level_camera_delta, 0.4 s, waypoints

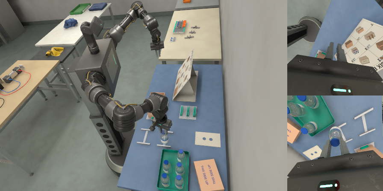R -49 1027 717, 0 100 0, -87 0 49, 27. L -31 925 1445, 0 100 0, 100 0 6, 12. Base. Camera 1222, -12 69 72, 99 17 0

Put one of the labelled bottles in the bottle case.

R481460648500553500473 L500500500500500500500 B500500500
